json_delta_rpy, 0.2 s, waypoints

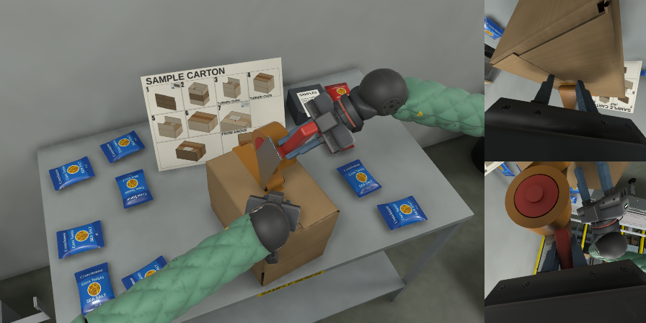R 705 77 433, 12 82 -55, -91 -12 -39, 22. L 695 93 249, 57 -44 -69, 61 80 0, 42. Base. Camera 240 385 1110, 55 -25 -80, -39 -92 2

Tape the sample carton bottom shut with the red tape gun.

{"right": {"position": {"x": -0.3, "y": 1.0, "z": -2.7}, "rotation": {"roll": -0.2, "pitch": 0.9, "yaw": 0.0}, "grip": 0.00}, "left": {"position": {"x": 6.1, "y": 14.7, "z": -2.4}, "rotation": {"roll": 0.3, "pitch": 0.1, "yaw": 0.0}, "grip": 0.31}, "base": {"forward": 0.1, "left": 0.0, "turn_left": 0.0}}
